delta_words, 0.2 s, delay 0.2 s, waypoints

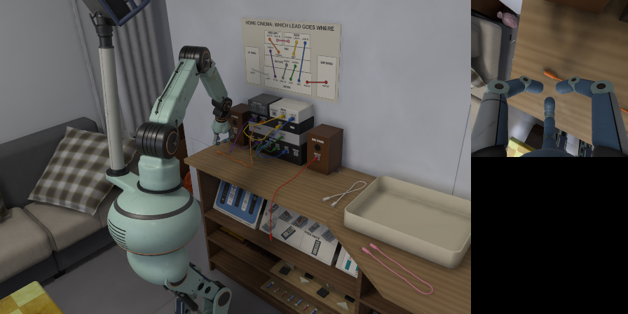R -140 851 1850, -13 95 29, 52 32 -79, 23, tips 0 -19 133, 17 10 132, -17 10 132. Base. Camera 923, -3 45 89, 100 7 0

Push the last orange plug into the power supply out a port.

R left 1 down 22 away 1 cw 10 tipleft 3 open 1t500500500i501501500m499501500 B500500500
